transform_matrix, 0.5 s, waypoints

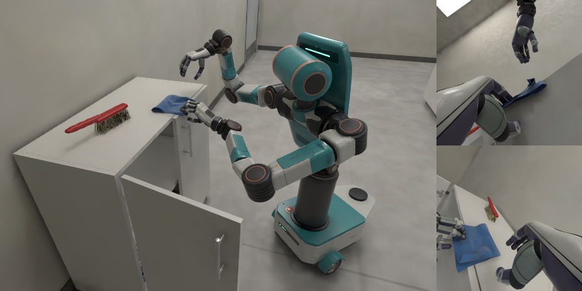R 435 -471 905, 37 -2 -93, 93 -5 37, 48, tips 15 16 122, 21 79 123, 4 79 123, -13 79 120, -28 81 107. L 503 -349 784, 57 -75 -34, -20 27 -94, 40, tips 15 -20 122, 21 -76 123, 4 -75 123, -13 -76 119, -27 -78 107. Camera 910 729 1350, -39 -75 -54, -89 46 0
right matrix: 0.058 0.926 0.374 0.435 0.998 -0.055 -0.018 -0.471 0.004 0.374 -0.927 0.905; gripper: 0.048; thumb: 0.015 0.016 0.122; index: 0.021 0.079 0.123; middle: 0.004 0.079 0.123; ring: -0.013 0.079 0.120; little: -0.028 0.081 0.107
left matrix: -0.800 -0.198 0.567 0.503 -0.600 0.271 -0.752 -0.349 -0.005 -0.942 -0.335 0.784; gripper: 0.040; thumb: 0.015 -0.020 0.122; index: 0.021 -0.076 0.123; middle: 0.004 -0.075 0.123; ring: -0.013 -0.076 0.119; little: -0.027 -0.078 0.107

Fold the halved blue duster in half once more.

right middle: 0.004 0.080 0.123
left matrix: -0.800 -0.199 0.567 0.503 -0.600 0.272 -0.752 -0.349 -0.005 -0.941 -0.337 0.787; gripper: 0.030; thumb: 0.015 -0.024 0.122; index: 0.021 -0.067 0.123; middle: 0.004 -0.071 0.123; ring: -0.013 -0.070 0.119; little: -0.027 -0.071 0.108
